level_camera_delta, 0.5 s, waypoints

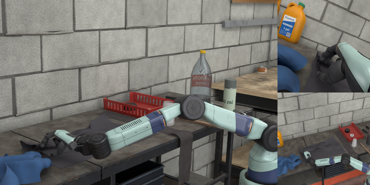R -341 587 1565, -72 66 22, -49 -70 52, 31, tips 15 24 124, 23 69 126, 6 70 125, -9 40 66, -21 39 60. Camera 1524, 1 22 98, 100 -2 0

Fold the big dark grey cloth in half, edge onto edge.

R483502508487505505501i500501499m500500500r500500499l500500500
